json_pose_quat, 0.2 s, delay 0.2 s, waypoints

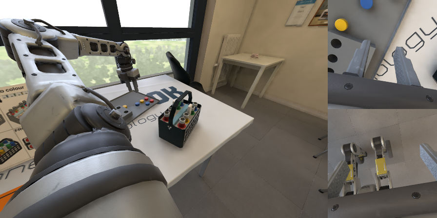R 351 -198 1047, 0 0 -100, 0 -100 0, 110. L 244 660 911, 12 3 -99, 54 -84 4, 37. Base. Head 58 36. Camera 86 74 1191, 43 69 -59, 85 -53 0
{"right": {"position": [0.351, -0.198, 1.047], "rotation": [0.001, -1.000, 0.000, 0.000], "gripper": 0.110}, "left": {"position": [0.244, 0.660, 0.911], "rotation": [0.005, 0.958, 0.280, 0.062], "gripper": 0.037}, "base": [0.000, 0.000, 0.000], "head": [1.012, 0.627]}

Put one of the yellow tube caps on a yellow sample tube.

{"right": {"rotation": [0.000, -1.000, 0.000, 0.000]}, "left": {"position": [0.214, 0.699, 0.881], "rotation": [-0.010, 0.963, 0.253, 0.094]}, "base": [-0.001, 0.000, 0.000], "head": [1.010, 0.627]}
